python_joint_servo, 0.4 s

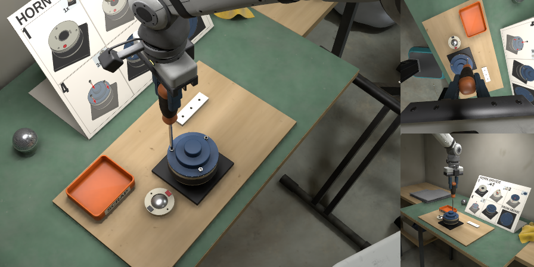R joints -32 29 98 0 53 113, 521 289 252, 0 0 -100, 99 16 0, 29. Torso joints 587. Camera 0 494 1014, 48 -24 -84, -45 -89 1
arm.servo_j([-0.559, 0.506, 1.713, 0.002, 0.925, 1.970])
arm.gripper.move(0.029)
torso.move(0.587)

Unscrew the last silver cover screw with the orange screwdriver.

arm.servo_j([-0.560, 0.512, 1.721, -0.001, 0.910, 1.982])
arm.gripper.move(0.000)
